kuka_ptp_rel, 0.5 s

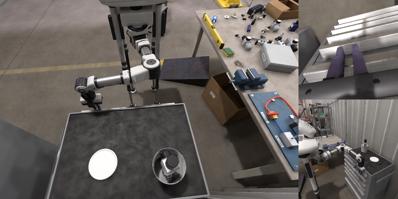R joints -15 99 91 100 82 87 -85, 658 -301 65, 0 0 -100, 0 100 0, 15. Torso joints 617. Camera 1127 2 819, -55 4 -83, 9 100 -2

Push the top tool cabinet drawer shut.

PTP_REL {A1 0.10, A2 -0.03, A3 0.06, A4 -0.88, A5 0.00, A6 0.06, A7 0.78}
